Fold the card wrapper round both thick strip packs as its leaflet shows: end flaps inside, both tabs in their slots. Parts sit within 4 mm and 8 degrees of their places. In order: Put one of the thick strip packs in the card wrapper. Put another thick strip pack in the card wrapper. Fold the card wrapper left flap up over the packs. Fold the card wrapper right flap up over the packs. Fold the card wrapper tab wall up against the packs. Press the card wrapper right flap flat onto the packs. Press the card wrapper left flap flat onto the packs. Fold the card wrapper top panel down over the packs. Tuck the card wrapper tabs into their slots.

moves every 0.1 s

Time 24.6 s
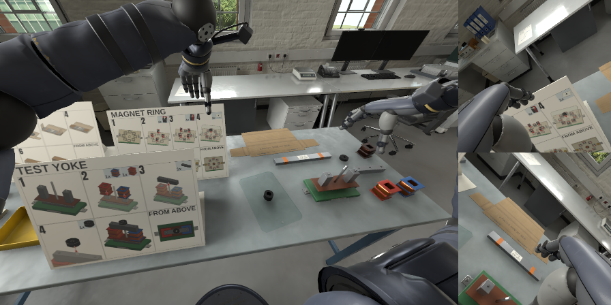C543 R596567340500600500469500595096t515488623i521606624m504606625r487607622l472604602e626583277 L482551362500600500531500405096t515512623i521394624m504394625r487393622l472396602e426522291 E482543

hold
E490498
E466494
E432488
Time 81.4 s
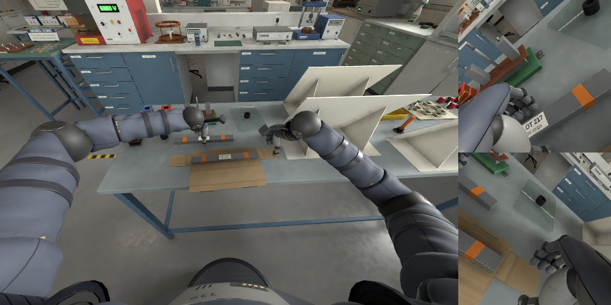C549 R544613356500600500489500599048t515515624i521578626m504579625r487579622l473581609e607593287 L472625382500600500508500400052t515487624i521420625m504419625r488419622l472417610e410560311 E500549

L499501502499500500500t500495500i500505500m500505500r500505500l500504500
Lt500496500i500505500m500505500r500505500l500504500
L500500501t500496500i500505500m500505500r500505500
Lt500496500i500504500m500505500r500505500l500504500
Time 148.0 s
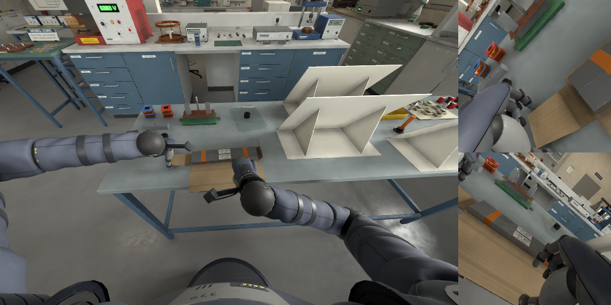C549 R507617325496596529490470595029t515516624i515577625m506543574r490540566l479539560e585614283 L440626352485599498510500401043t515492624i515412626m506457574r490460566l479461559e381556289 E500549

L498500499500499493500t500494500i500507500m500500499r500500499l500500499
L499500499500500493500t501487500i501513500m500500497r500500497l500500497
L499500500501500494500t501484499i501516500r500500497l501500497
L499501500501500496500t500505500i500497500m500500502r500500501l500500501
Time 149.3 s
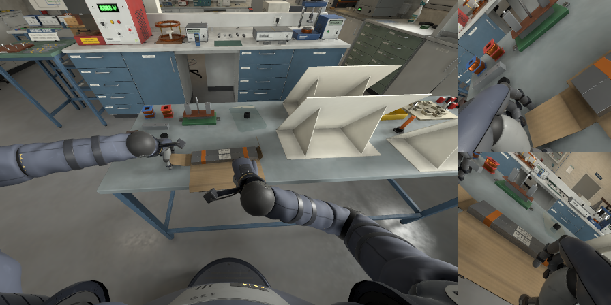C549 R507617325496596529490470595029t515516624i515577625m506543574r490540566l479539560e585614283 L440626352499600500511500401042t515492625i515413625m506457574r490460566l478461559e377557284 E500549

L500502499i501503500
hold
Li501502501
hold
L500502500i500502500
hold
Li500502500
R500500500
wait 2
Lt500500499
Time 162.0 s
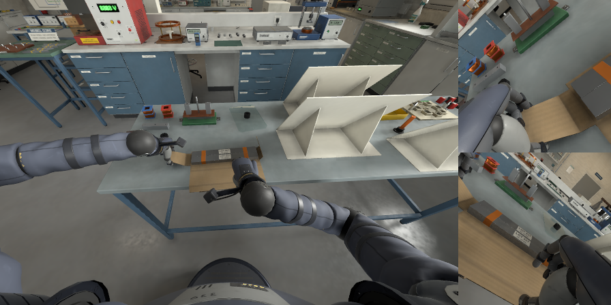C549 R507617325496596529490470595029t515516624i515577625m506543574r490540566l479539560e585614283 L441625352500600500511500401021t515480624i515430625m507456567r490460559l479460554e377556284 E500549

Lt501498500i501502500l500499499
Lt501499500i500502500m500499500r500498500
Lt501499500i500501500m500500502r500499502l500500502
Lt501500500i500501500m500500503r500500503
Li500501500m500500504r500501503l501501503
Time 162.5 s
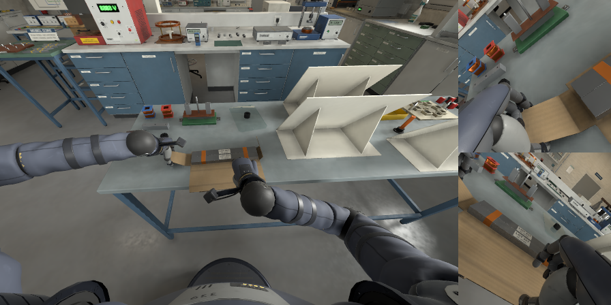C549 R507617325496596529490470595029t515516624i515577625m506543574r490540566l479539560e585614283 L441625352500600500511500401024t515482624i515428625m507456567r490459560l478460554e377556284 E500549

Li500501500r500501503l501501503
L501498500t500500501m500500503
L501495500i500501500r500500502
L502492501m500500502l500500501
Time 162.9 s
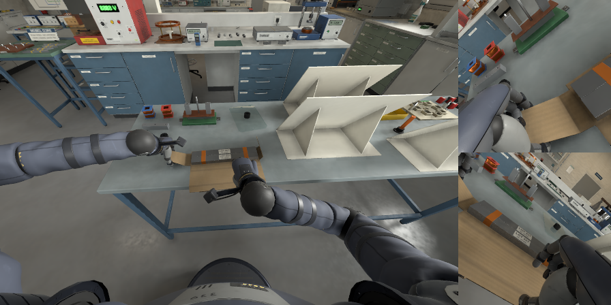C549 R507617325496596529490470595029t515516624i515577625m506543574r490540566l479539560e585614283 L441624352500600500510500401026t515483625i515428625m507456571r490460563l479461557e377556284 E500549

L503488501t500499500r500500502l500500501
L505486500t500499499i500501500l500500501
L506485500m500500501
L508485501
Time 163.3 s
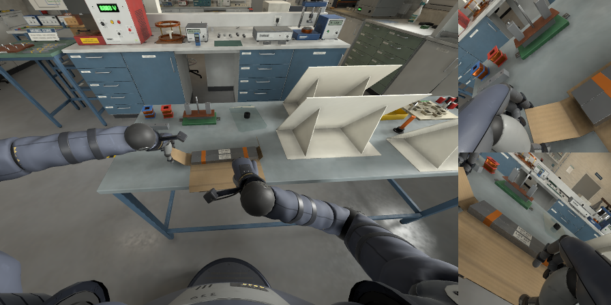C549 R507617325496596529490470595029t515516624i515577625m506543574r490540566l479539560e585614283 L443619352500600500511500401026t515483625i515428626m507456572r490460565l479461558e378554285 E500549

L511484501
L514484502
L517486502
L518488502l500500501
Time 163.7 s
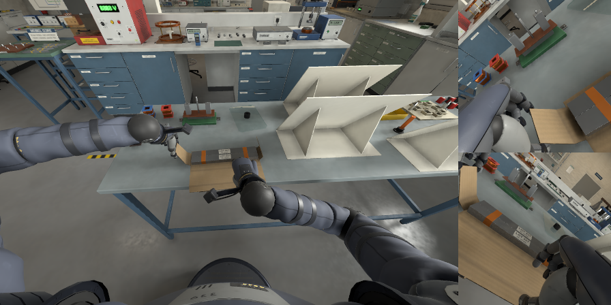C549 R507617325496596529490470595029t515516624i515577625m506543574r490540566l479539560e585614283 L449612353500600500510500401026t515483624i515428626m507456573r490459565l479461558e381552289 E500549

L519489501
L520491501t500499500i500498500
L521494502
L520497503
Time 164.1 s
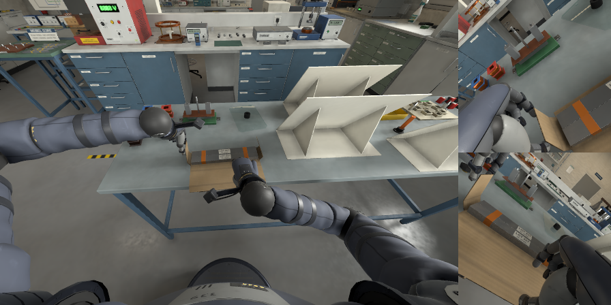C549 R507617325496596529490470595029t515516624i515577625m506543574r490540566l479539560e585614283 L458608354500600500510500401026t515482624i515427626m507456573r490459565l479461559e387550295 E500549

L517499503
L512500502
hold
hold
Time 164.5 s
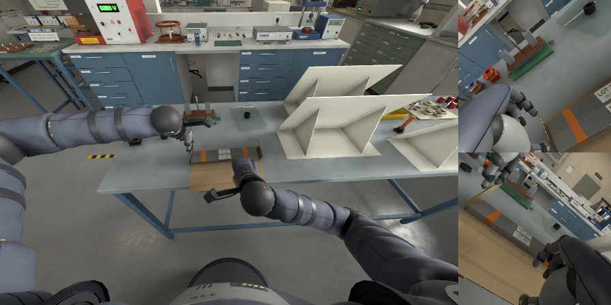C549 R507617325496596529490470595029t515516624i515577625m506543574r490540566l479539560e585614283 L463608355500600500510500401026t515482624i515426626m507456573r490459565l479461559e391550299 E500549

hold
hold
hold
L507505501500500499500t500497500i500506499
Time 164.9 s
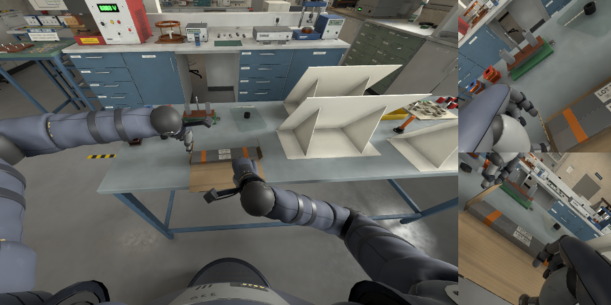C549 R507617325496596529490470595029t515516624i515577625m506543574r490540566l479539560e585614283 L463608355500600500511500401026t515482624i515426626m507456573r490459565l479461559e391550299 E500549

L514509502501500497500t501487498i501515497m500500499r500500499l500500498
L513509501501500493500t502477495i503524493m500500497r500500497
L509507501502500489500t502477495i503520494l501500497
L507508500502499486500i502511497m500500497r500500497
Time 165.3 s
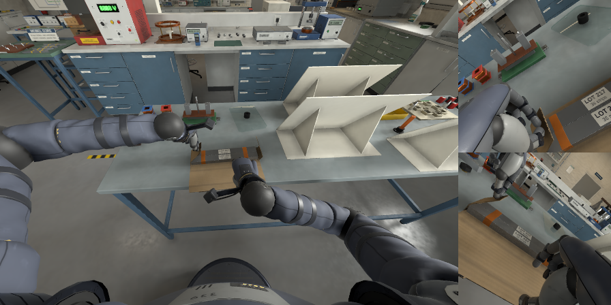C549 R507617325496596529490470595029t515516624i515577625m506543574r490540566l479539560e585614283 L469612355513599502511500401000t516462620i518449620m507456570r490460562l479461556e391554299 E500549

L507509500502500485500t500499501i499499502m500500497r500500497l501499498e489509490
L507509500501500485500t500499500i499501501m500500497l500499498e488509489
L506509500501500485500t499509504i497488505m499500506r500500505l500501504
L505509500502500486500i498489504l500501505
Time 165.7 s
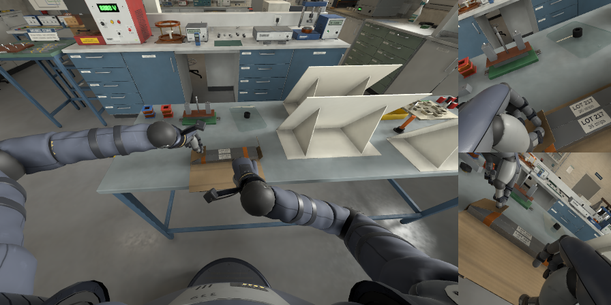C549 R507617325496596529490470595029t515516624i515577625m506543574r490540566l479539560e585614283 L473615356535594503511500401000t515465623i516443624m506457571r491460563l479461557e386559295 E500549

L505509500502500488500t500509503m500500506
L503506500501500493500t500503501i499495501
L501502500i500498500
Li500499500
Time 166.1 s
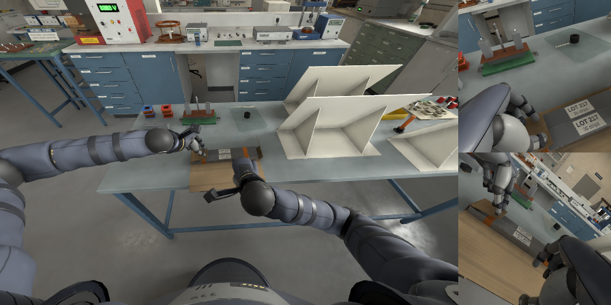C549 R507617325496596529490470595029t515516624i515577625m506543574r490540566l479539560e585614283 L474617356543590505511500401009t515470625i515436626m507456574r490460566l479461560e384562292 E500549

hold
L500501500500500499500
L500502500500500498500
L500503500500500497500
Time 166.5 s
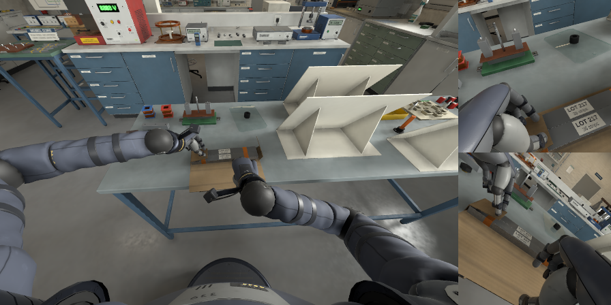C549 R507617325496596529490470595029t515516624i515577625m506543574r490540566l479539560e585614283 L474618356545589505511500401009t515470625i515436625m507456574r490460566l479461560e384563292 E500549

L501503500500500497500
L502504500501500497500
L503504501501500497500
L504503501
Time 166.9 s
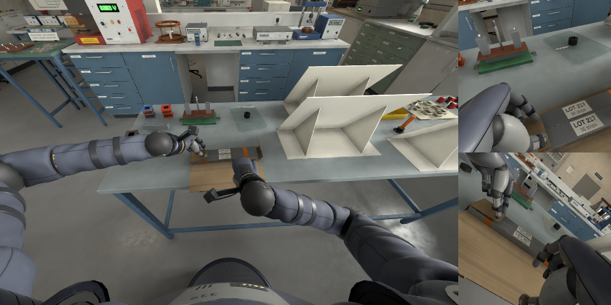C549 R507617325496596529490470595029t515516624i515577625m506543574r490540566l479539560e585614284 L475619356549587505511500401009t515470625i515436625m507456574r490460566l479461560e384565291 E500549

L505502500500500499500t501499500
L506502500
L507501500
L507500500
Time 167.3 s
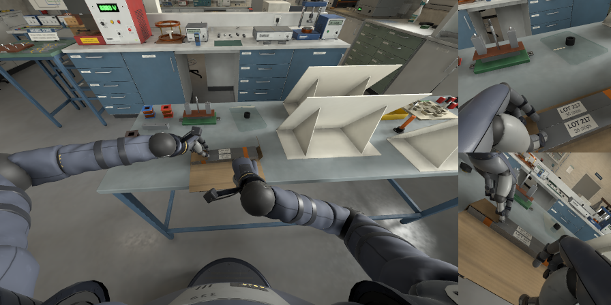C549 R507617325496596529490470595029t515516624i515577625m506543574r490540566l479539560e585614283 L478620356549587505511500401008t516469625i515436625m507456574r490460566l479461560e385566292 E500549

L506500500
L504500500t499500500
hold
Lt499501500
L500500500
hold
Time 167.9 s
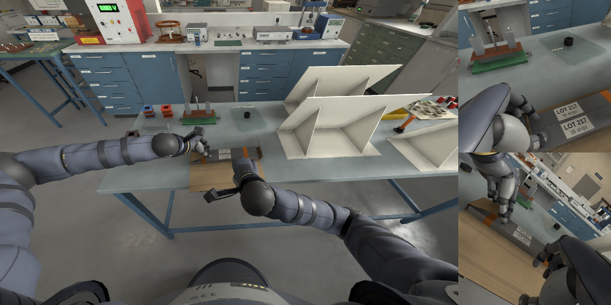C549 R507617325496596529490470595029t515516624i515577625m506543574r490540566l479539560e585614283 L479620356549587505511500401008t515470625i515436625m507456574r490460566l479461560e386566293 E500549

L499500500500500499500
L499501500500500498500t499500499
L498502500500500497500
L497502500500500496500
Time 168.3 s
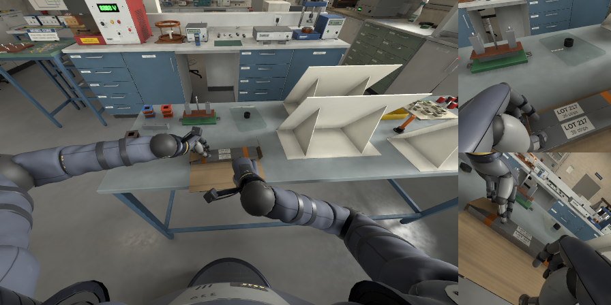C549 R507617325496596529490470595029t515516624i515577625m506543574r490540566l479539560e585614283 L479620356552585505511500401008t515470624i515436625m507456574r490460566l479461560e385567292 E500549

L496502500501500496500
L496501501501500496500
L496501501501500496500
L497501501500500495500t499500501
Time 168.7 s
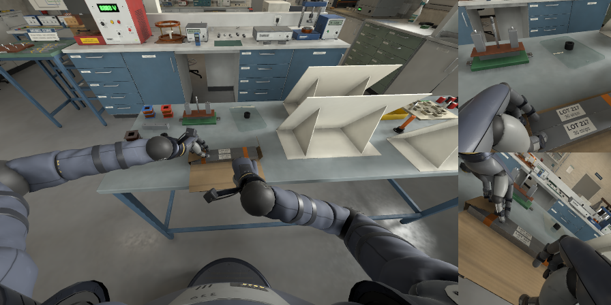C549 R507617325496596529490470595029t515516624i515577625m506543574r490540566l479539560e585614284 L478620356557582506511500401009t515470624i515436625m507456574r490460566l479461560e383568290 E500549

L497502501500500496500t498500501
L497501501501500497500
Lt498499500
hold
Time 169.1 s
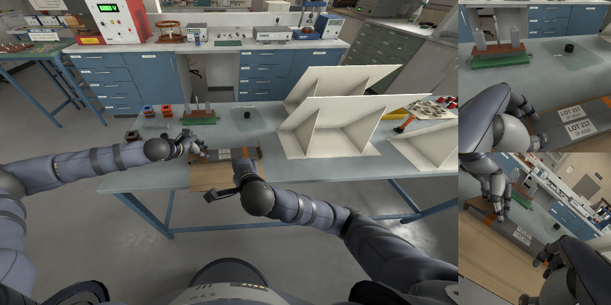C549 R507617325496595529490470595029t515516624i515577625m506543574r490540566l479539560e585614284 L477621357560579507511500401010t515471625i515436625m507456574r490460566l479461560e382569288 E500549

hold
L499501500t498498499
L498502500
hold
hold
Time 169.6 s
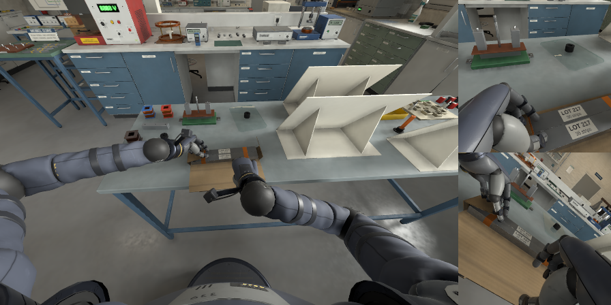C549 R507617325496595529490470595029t515516624i515577625m506543574r490540566l479539560e585614284 L477621357561579507511500401008t516470624i515436625m507456574r490460566l479461560e382569288 E500549

L499501501t497499500
hold
Rt500505500i500496500 L500501500
R499501499501500500500 L503500500499500502500
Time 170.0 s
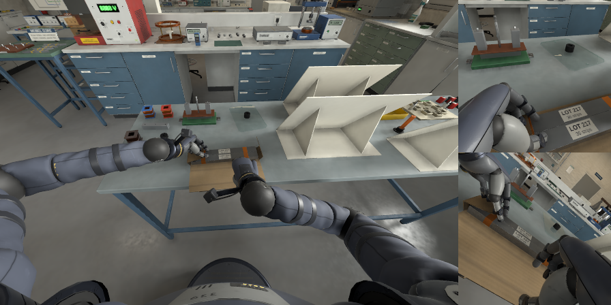C549 R507617325496595529490470595029t515516624i515577625m506543574r490540566l479539560e585614284 L477621357560579507511500401008t516470625i515436625m507456574r490460566l479461560e382569288 E500549

R498502498502500500500t500505500i500496500 L507498500499500504500
R497503497502500500500t500504500i500496500 L510495501500500505500t497499500
R497504496503500500500t501500500i500499500 L512492501500500506500
R497503495503500501500t501508499i501492499m500500499r500500499l500501499 L512488500499500507500t501501500
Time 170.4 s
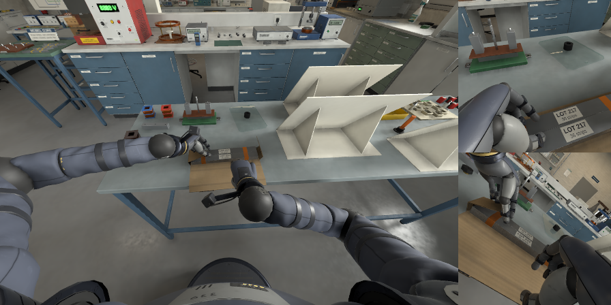C549 R506618324496594533490467594020t515522624i515572625m506543574r490540566l479539560e584615282 L480619357554584506511500401007t512469624i515436625m507456574r490460566l479461560e385567292 E500549

R496504495503500501500t500502500i500498500m500500501r499500500l500501500 L510484499499500507500
R496505496504500500500t500507499i500493499m500500499r500500499l500500499 L506482499500501507500t503501500
R495506496504500500500t499498500i499502500m500500501r500500501l500500501 L501481500500501507500
R494505496504500501500t500498501 L492481499499500506500t501500500
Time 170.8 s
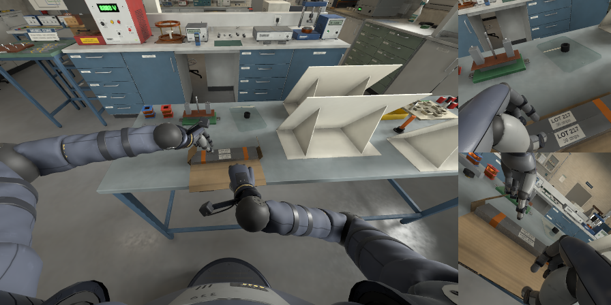C549 R504620322496592538490462592012t515528624i515567625m507543573r490540566l479539559e584617280 L482612357545589505510500401008t515470624i515436625m507456574r490460566l479461560e389562297 E500549

R494505497505500501500t500497501i500503501 L485482498499500505500e494483496
R494506498505500500500 L477482497499500505500e488483490
R494507499504500500500 L471484497499500505500e484485485
R494506498505500501500 L468488498500500504500e482490481
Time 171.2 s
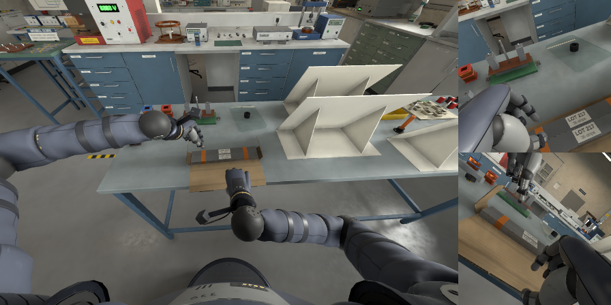C549 R501623322495590544490455589017t515524625i515570626m507543574r490540567l479539560e583618279 L472604356538592504511500401008t515470624i515436625m507456574r490460566l479461560e384555293 E500549

R494505498505500501500 L467492498500500504500e482491480
R495506498505500500500 L470496497499500503500
R495506498505500500500 L473498496499500503500
R494506498505500501500 L474500496
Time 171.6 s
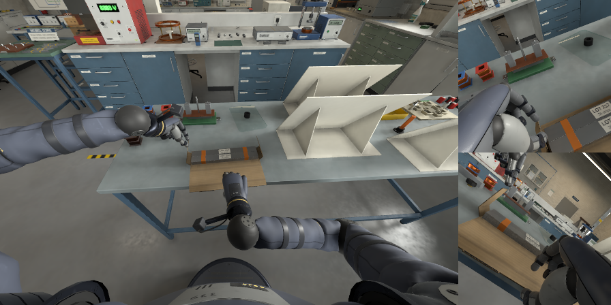C549 R499625321495586551491448585017t515524625i515570626m507543574r490540567l479539560e582620277 L459602354533594503511500401008t515470624i515436625m507456574r490460566l479461560e377552284 E500549

R494505498504500501500 L474501497500500502500
R494504498503500500500 L474502498500500502500
R495504500503500500500 L475503499500500502500
R496503503 L477504499
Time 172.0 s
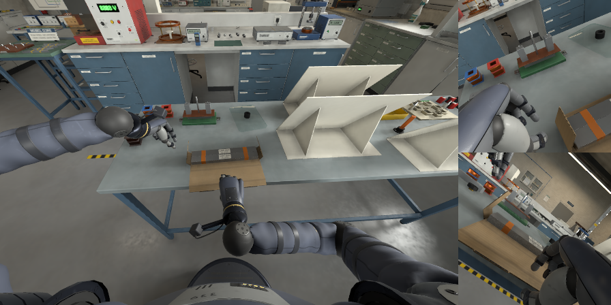C549 R496627321494583556491444582017t515524625i515570626m507543574r490540567l479539560e581621276 L447603353531595503511500401008t515470624i515436625m507456574r490460566l479461560e372553276 E500549

R496502505502500500500 L479504499499500501500
R497501507 L481505499
R497501506 L484505499500500501500
R498501504 L491503499
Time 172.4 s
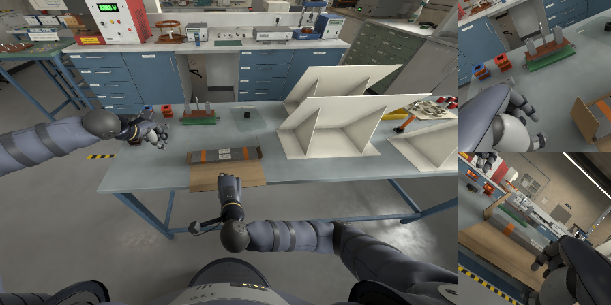C549 R495628323494582558491442581017t515524625i515570626m507543574r490540567l479539560e580621276 L439605353529596503511500401008t515470624i515436625m507456574r490460566l479461560e369553270 E500549

R500500501e501498503
hold
hold
R500500501497500500500
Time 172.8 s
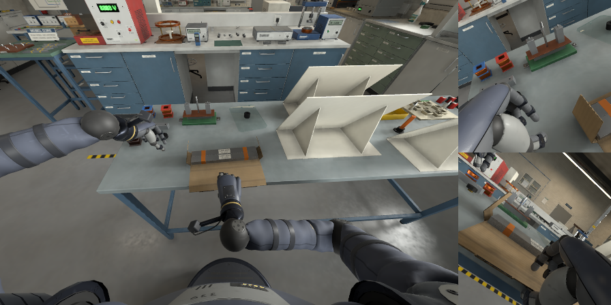C549 R495628324494582558491442581017t515524625i515570626m507543574r490540567l479539560e580620277 L438605353529596503511500401008t515470624i515436625m507456574r490460566l479461560e369553270 E500549

R499499503494500500500
R499498503492500500500
R500498501491500499500
R501497501490500498500
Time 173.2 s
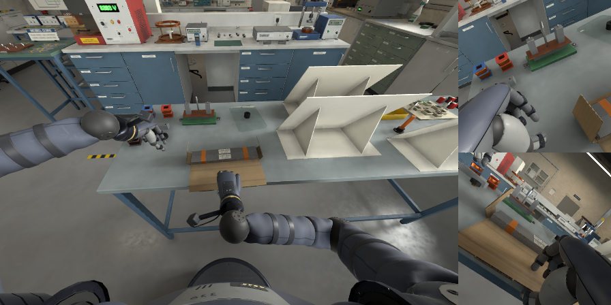C549 R495628324494588548491452587017t515524625i515570626m507543574r490540567l479539560e578620278 L438605353529596503511500401008t515470624i515436625m507456574r490460566l479461560e369553270 E500549

R501496501489500499500
R500497502488500499500e494496509
R500497502488500499500i499499500
R500497503487500498500i499498500 L500500500
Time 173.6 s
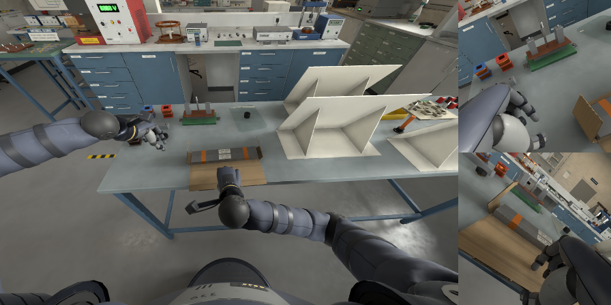C549 R495627324496595532490468594019t515523625i515571626m507543574r490540567l479539560e575619282 L438605353529596503511500401008t515470624i515436625m507456574r490460566l479461560e369553270 E500549

R500498504486500498500
R500498504486500498500t500503499
R500499505486500498500t500505499
R500499506486500498500i500497499
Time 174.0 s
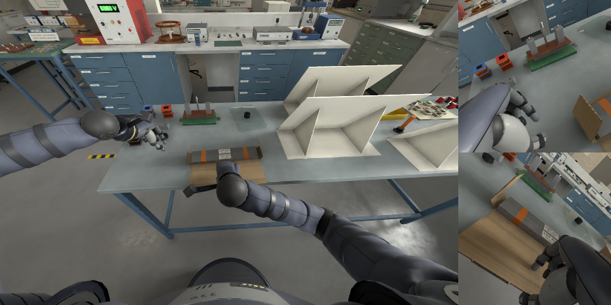C549 R494625325498599512489488599023t515518625i514570626m507543574r490540567l479539560e570618285 L438605353529596503511500401008t515470624i515436625m507456574r490460566l479461560e369553270 E500549

R500499507486500499500t500509498e489494511
R500500507486500499500t500511498e493490514
R499500508487500498500t501510499i501496500r500500499l500500499e496486517
R499501508489500498500t501515498i502491499m500500498r500500498l500500498e496486515
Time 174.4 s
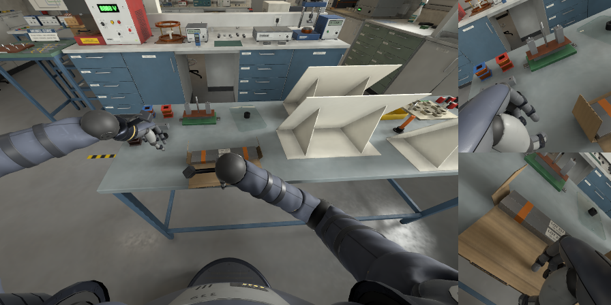C549 R494624327500600493489507599024t515517625i515568625m507543574r490540566l479539560e566613291 L438605353529596503511500401008t515470624i515436625m507456574r490460566l479461560e369553270 E500549

R498501508490501499500t502522496i503485497m500500497r500500497l500500497e497489512
R499501508492500499500t502526494i503484495m500500497r500500497l501500497e498490511
R500500509494500499500t502523495i501491497m500500497r500500497e500490510
R500500509495501500500t500512497i499500500m500500497r500500497l501501498e501491508
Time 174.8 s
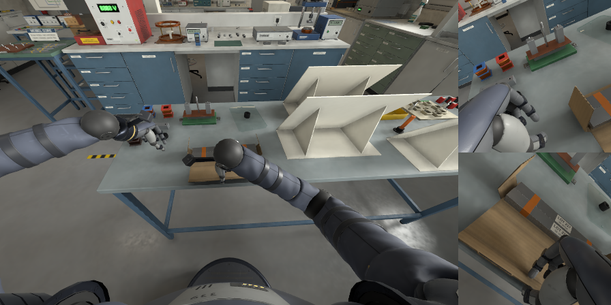C549 R494623329502598481489519598004t516530623i517555622m507543571r490540563l479539556e566609296 L438605353529596503511500401008t515470624i515436625m507456574r490460566l479461560e369553270 E500549

R500500507496501500500t500504500i499503502m500500497r500500497l500500498e501492507
R500500507t500503500i499507503m500500497r500500497l500500498e503492507
R500502507t500502500i499508503m500500497r500501498l500500498e504493506
R501502506t500503499i499508502m500501498l500501499
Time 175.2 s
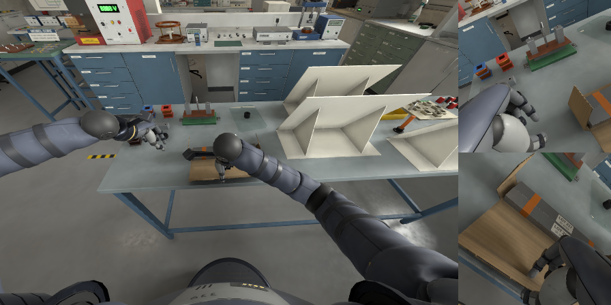C548 R494623330502597477489523597011t515524625i517555623m507544567r490540560l479540554e567605299 L438605353529596503511500401008t515470624i515436625m507456574r490460566l479461560e369553270 E500549

Rt500504499i498508502m500500501r499502501l500500501
R501501503t500505499i499508502m500500503r499501502l500500502
Rt500505499i499508502r500500503l500499502
Rt500504499i499508502m499500503l501500502
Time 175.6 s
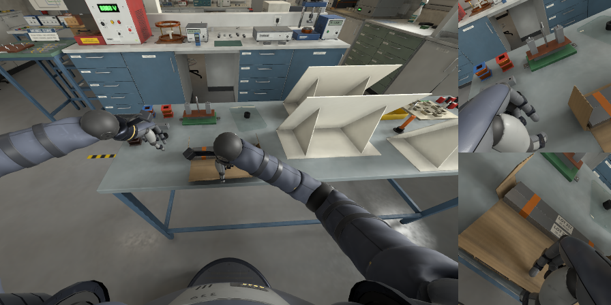C549 R494623331502597478489522597014t515522625i516558623m507544568r490541561l478540555e567605299 L438605353529596503511500401008t515470624i515436625m507456574r490460566l479461560e369553270 E500549

Rr500500502
Rm500500503r500500502l500500502
hold
Ri499507502 Lt500496500i500504500
R501500501503500500500t500504500r500500501e505497501 Lt500495500i500505500
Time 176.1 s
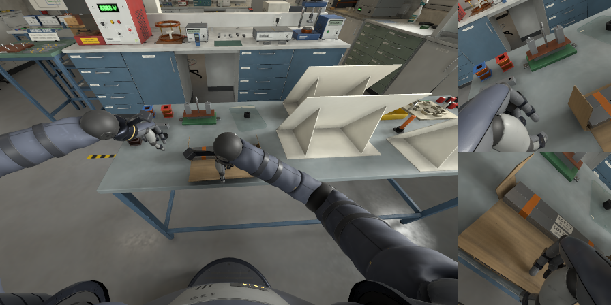C549 R494623331502597478489522597015t515521625i516559623m507544572r490541564l478540558e567605299 L438605353529596503511500401007t515469624i515437626m507456574r490460566l479461560e369553270 E500549

R501499500506500500500l501500501e509495502 Lt500495500i501505500
R501499500509501501500m500500501e511493503 Lt500495500i501505500
R501499500510501501500 L500500499t500496500i501505500
R501498499511501501500 L502501494t500496500i500505500
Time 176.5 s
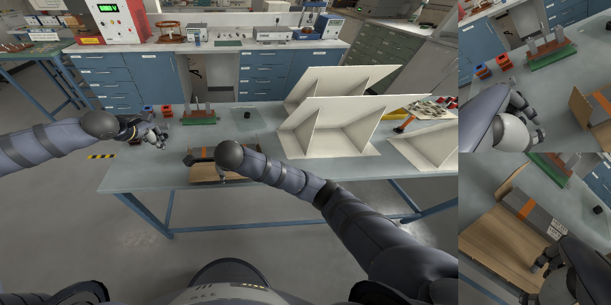C549 R494623330501599488489512599019t515520625i516564625m507544573r490541565l479540559e571603300 L438605353529596503511500401000t515463624i516443626m507456574r490460566l479461560e369553270 E500549

R500498499513501502500 L503502488499501500500t499496500i500505500
R500498499514500502500i499504500m499500501r500499501l500499501 L505502484498501500500t499495500i500504500
R501499498514500501500t500506499 L508503483498501500500t500495498i501506498
R500500498514501501500t500507498m500500501l500500501 L510504483498501500500t502485495i503516494m500500497r500500498l500500498
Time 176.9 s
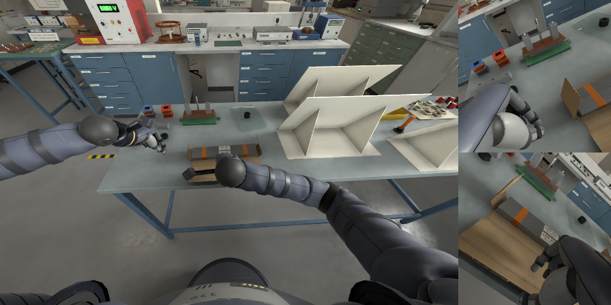C549 R494622330499600509490491599021t515520625i515568625m506544574r490540565l479539559e574604298 L440606346529596501509498400000t515459625i516447626m507456574r490460566l479461560e368554267 E500549

R500500498514501501500t500508498i500501500 L511505484497501500500t502483493i503518492r500500497l501500497
R500500497514501502500 L513506487t501492497i501509497m500500497
R501499497513501502500 L516507489497500500500t500497499i499504499m500500497r499500497l501500497
R501500498512500501500 L519508493497500499500m500500497r499500497
